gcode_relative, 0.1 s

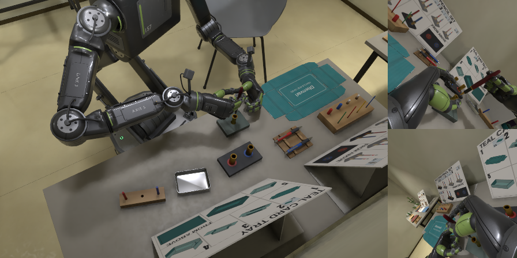R 489 -55 927, 19 96 -23, 98 -19 0, 2, tips 15 34 124, 16 57 125, 7 45 63, -10 43 56, -22 42 51. L 489 0 818, 0 -100 0, -100 0 0, 40, tips 15 -19 125, 24 -74 125, 6 -74 126, -10 -40 66, -21 -39 60. Base. Camera 713 -633 1640, -31 45 -84, 80 60 3

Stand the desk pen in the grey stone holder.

T1 G91 G1 X0.4 Y0.0 Z-1.7 A0.0 B0.0 C0.0 S0.0
T2 G91 G1 X0.0 Y0.0 Z0.0 A0.0 B0.0 C0.0 S40.1
